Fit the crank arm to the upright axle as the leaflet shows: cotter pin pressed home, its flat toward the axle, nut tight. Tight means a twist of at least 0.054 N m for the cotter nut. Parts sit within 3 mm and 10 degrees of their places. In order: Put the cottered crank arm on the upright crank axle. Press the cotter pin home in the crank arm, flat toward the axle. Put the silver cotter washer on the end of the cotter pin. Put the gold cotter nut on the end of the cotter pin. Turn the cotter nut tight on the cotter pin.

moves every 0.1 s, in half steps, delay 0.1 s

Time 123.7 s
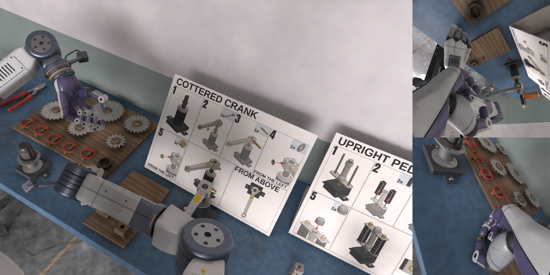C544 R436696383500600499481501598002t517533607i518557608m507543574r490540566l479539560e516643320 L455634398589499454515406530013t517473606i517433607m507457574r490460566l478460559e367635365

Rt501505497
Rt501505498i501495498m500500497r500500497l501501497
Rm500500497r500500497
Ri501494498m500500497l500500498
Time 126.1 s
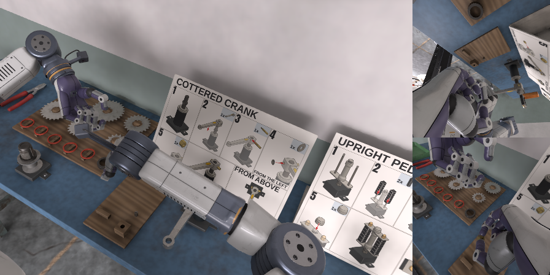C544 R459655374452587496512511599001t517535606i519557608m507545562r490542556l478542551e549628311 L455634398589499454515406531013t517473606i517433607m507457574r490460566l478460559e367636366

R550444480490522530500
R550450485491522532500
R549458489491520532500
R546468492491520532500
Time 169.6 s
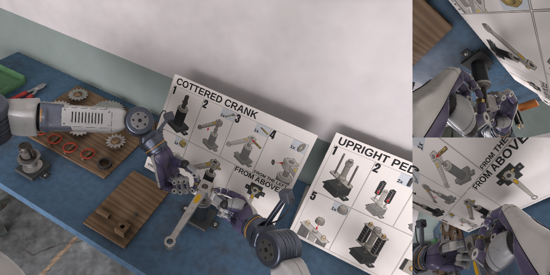C544 R522664371411500545534564568000t519535606i520555608m506545562r490543556l478542551e577663253 L515663373586502449505400505001t517465606i519444607m506455563r490457556l478459551e397624376

Rt501505498i500493496 L499504503591502447500e449504490
L499502503584502452500e465500492
L500502504570500459500e481492497
L500500500552502469500t501492496l500499500e485516495
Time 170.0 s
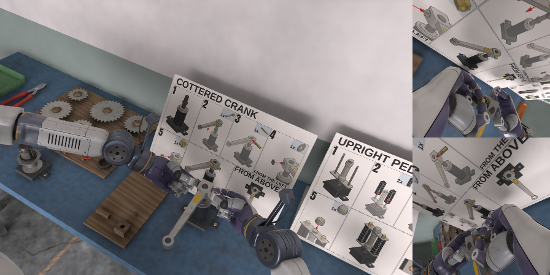C544 R522664371411500545534564568000t519535606i519555608m506545562r490543556l478542551e577663252 L515664373586503450470422445001t517465606i519444607m506455563r490457556l478459551e387625374

L499500498540502476500
L500500500534500478500
L501500502534500478500
L501500502535500480500
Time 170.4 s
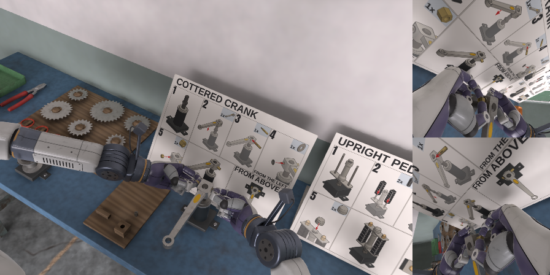C544 R522664371411500545534564568000t519535606i519555608m506545562r490543556l478542551e577663252 L515664373586502449458448426000t518464606i519444607m506455563r490457556l478458551e383634372

L501498502549500472500
L501498502566502461500
L499500503566502459500
L499500503540500476500
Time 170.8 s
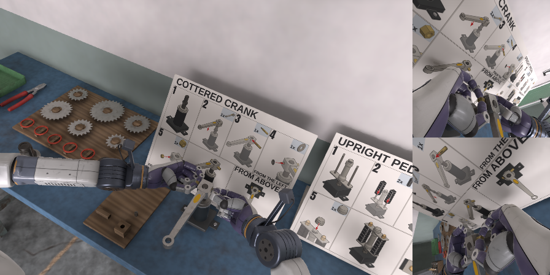C544 R522664371411500545534564568000t519535606i519555608m506545562r490543556l478542551e577663252 L515664374586503449449490414000t518464606i519443607m506455563r490457556l478458551e381654365

hold
L500500500e500500500
Le501492502
Le500490504
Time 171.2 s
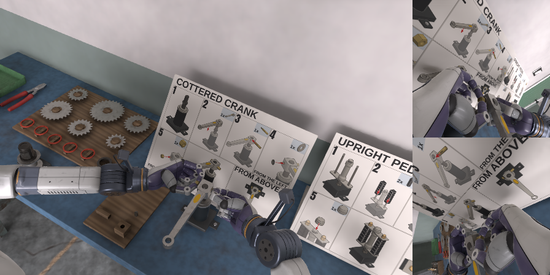C544 R522664371411500545534564568000t519535606i519555608m506545562r490543556l478542551e577663252 L515664374586503449449504414000t518464606i519443607m506455563r490457556l478458551e381661361

Le500490506
Lt500497499i500503499
L500498500498500501500t500501500i500501500
L500500500475500514500t500502500i500498500
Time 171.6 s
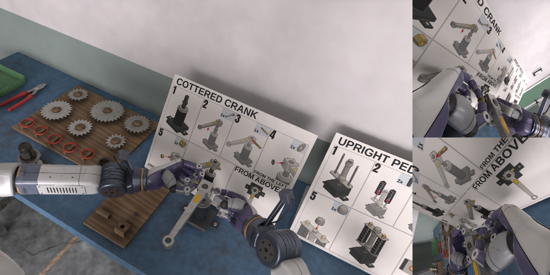C544 R522664371411500545534564568000t519535606i519555608m506545562r490543556l478542551e577663252 L515664374586503450450504414001t518465606i519443607m506455563r490457556l478458551e381660362

L499500498439498535500t500504500i500496500e496496501
L497500497412498550500e503490507
L496498495404498555500e515470522
Rt500505498 L499496496402498556500t500499500i499498500m500501504r500501502l500501501e530454533
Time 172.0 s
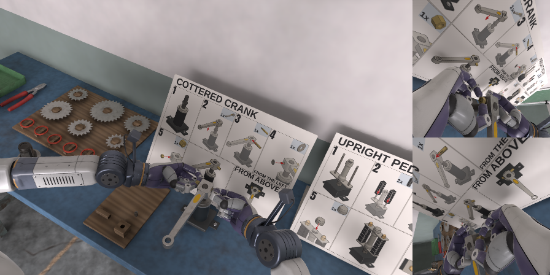C544 R522664371411500545534564568000t519535606i519555608m506545562r490543556l478542551e577663252 L515664374586501450457451424007t518469606i519439607m506455563r490457556l478458551e381659362

L500498496402498558500t500499500m500502507r500502506l501502505e543456532
L501498497402500558500m500502507r500502504l500501503e555462530
L500496500404500555500m500500506r500503504l501502505e564468526
L500496500402500556500t500495500i501505500m500499505r500501506l501501505e572474523
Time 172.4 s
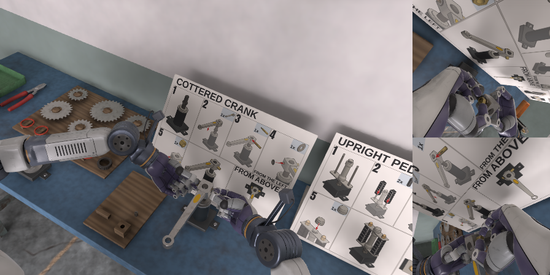C544 R522664371411500545534564568000t519535606i519555608m506545562r490543556l478542551e577662252 L515664373587501450490403480005t518468606i518438607m506457570r490459560l478459555e389650369

L500496500402500556500t500498500
L501496502423500545500t500501500l500500502
L503500501462500524500i500505500
Lt501499499i500501499
